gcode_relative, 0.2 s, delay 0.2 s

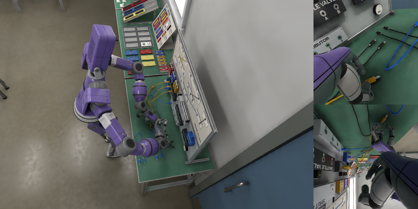R 455 -226 232, 52 76 39, -32 60 -73, 6, tips 18 32 106, 18 62 107, 6 44 74, -10 41 66. L 375 -163 18, -5 -21 -98, -94 33 -2, 10, tips 17 -29 106, 18 -64 108, 6 -44 74, -10 -40 66. Base. Camera 153 -886 1576, 17 50 -85, 98 -19 8

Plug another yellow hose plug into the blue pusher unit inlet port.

T1 G91 G1 X0.0 Y0.0 Z0.0 A0.0 B0.0 C0.0 S6.6
T2 G91 G1 X-0.1 Y-0.3 Z-4.5 A0.0 B0.0 C0.0 S10.1
